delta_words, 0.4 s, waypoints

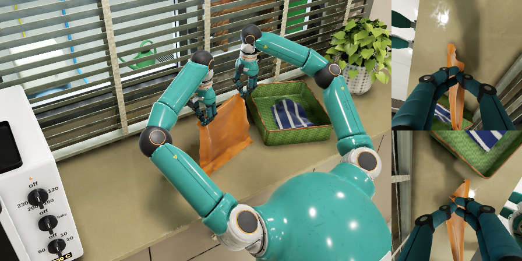R 171 823 1272, -5 100 3, 75 6 -66, 0, tips 0 -9 146, 12 5 147, -12 3 147. L 18 823 1098, 2 100 7, -76 -3 65, 0, tips 0 7 147, 12 -4 147, -12 -4 147. Base. Camera 1055, -1 62 78, 100 1 0

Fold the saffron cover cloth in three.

R left 8 up 66 away 27 tipaway 5 ccw 16 tipleft 4t500514494i500490496m500490495 L right 44 up 67 near 7 tipaway 4 ccw 16 tipright 2t500485493i500511495m500511495 B500500500
